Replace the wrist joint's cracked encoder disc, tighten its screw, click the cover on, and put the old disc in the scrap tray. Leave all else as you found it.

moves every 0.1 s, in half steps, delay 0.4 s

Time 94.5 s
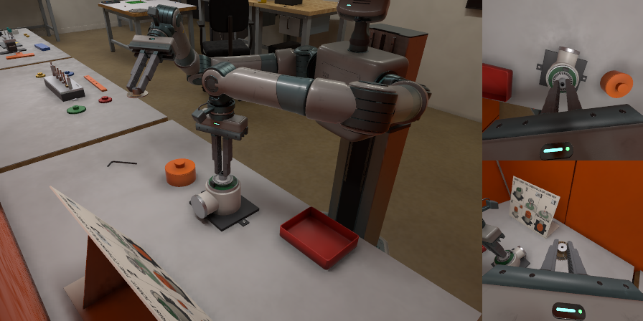C531 R426584483475556421405500530021e459604596 L487634455499600501406499535016e565569420

L502496500502396500500
L502498500500440500500
hold
L502498502
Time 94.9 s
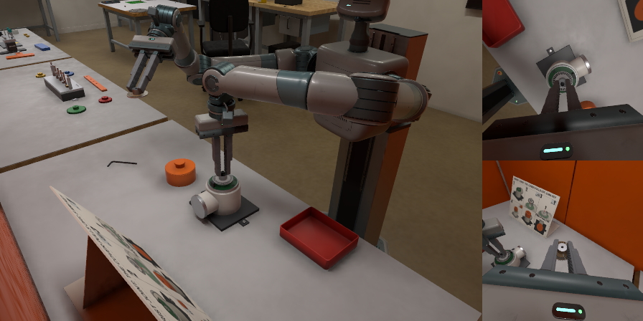C531 R426584483475556421405500530021e459605596 L487634455499600500411499455016e566565421

hold
hold
L502498500500546500484
L502498500500592500500
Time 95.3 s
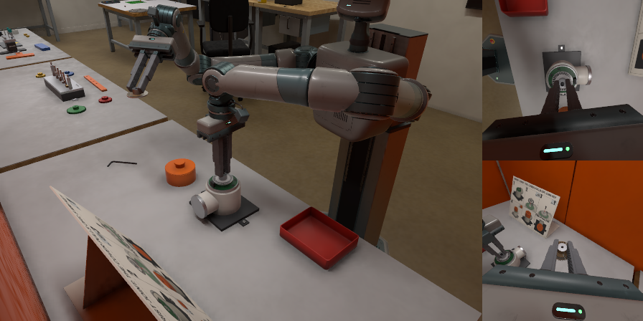C531 R426584483475556421405500530021e459605596 L487634455499600500432499427016e566563422

L502498500500628500500
L502498500500642500500
L502498500500648500500
L502498500500650502500e494526494
L502498500500650502500
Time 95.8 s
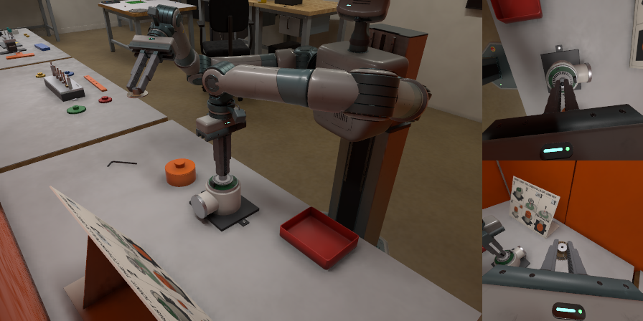C531 R426584483475556421405500530021e459605596 L487634455499600500420499440008e566564422

L502498500500650502500
L502498500500650502500
L502498500500652502500
L502498500500652502500
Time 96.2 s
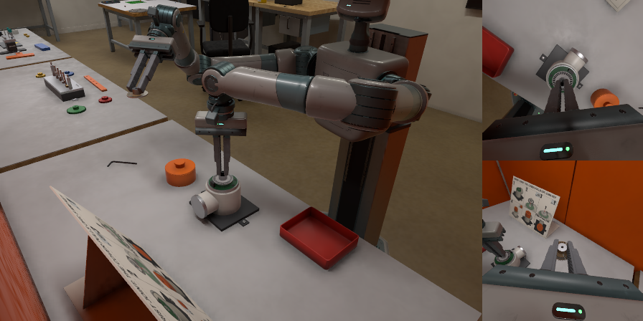C531 R426584483475556421405500530021e459605596 L487634455500600500401500516008e565568420

L502498500500650502500e494520498
L502498500500650502500
L502498500498650502500
L502498500498650502500
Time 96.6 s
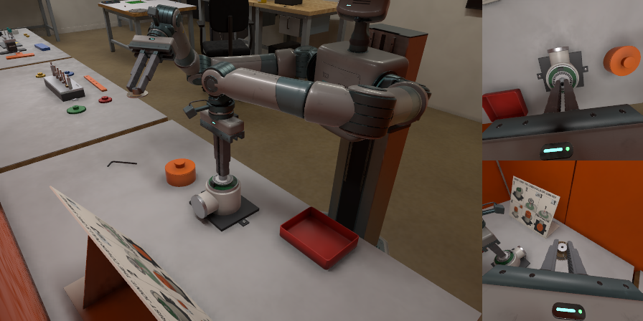C531 R426584483475556421405500530021e459605596 L487634455500600501445499583008e564572419

L502498500498650502500
L502498500500652500500
L502498500500652500500
L502498500498652500500e492514502
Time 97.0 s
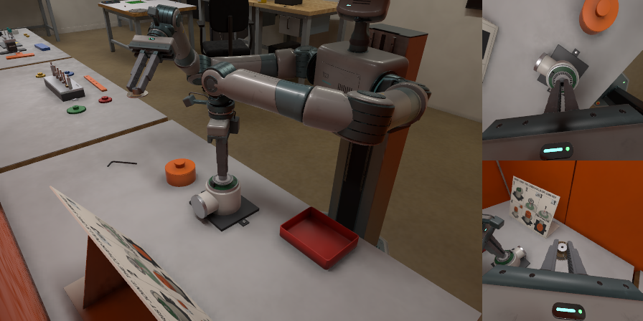C531 R426584483475556421405500530021e459604596 L487634455500600501524499597008e564575419

L502498500498650500500
L502496500498650502500
L502496500500650502500
L502496500500650500500
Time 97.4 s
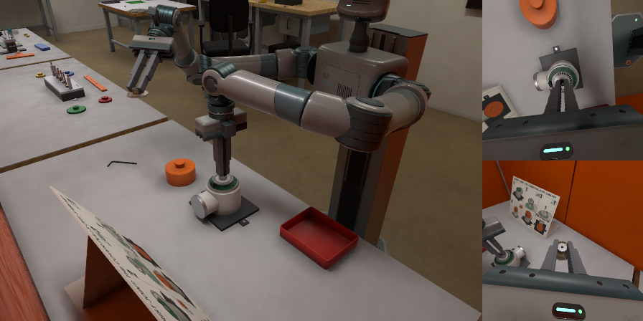C531 R426584483475556421405500530021e459605596 L487634455500600500588500548008e563578418

L502496500500650500500
L502496500498652500500
L502496500498652502500e494510502
L502496500498650502500
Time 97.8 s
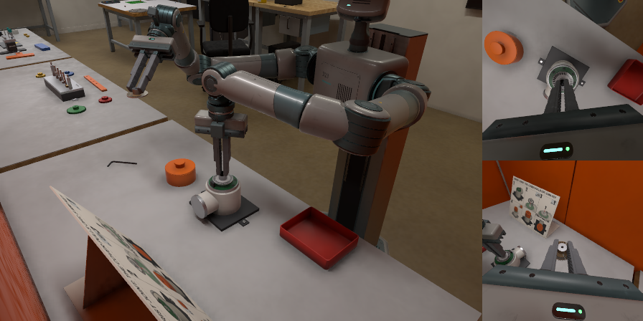C531 R426584483475556421405500530021e459604596 L487634455500600500595500468008e563580418

L502496500498642502500
L502496500498604502500
L502496500500554500514
L502496500500480500508
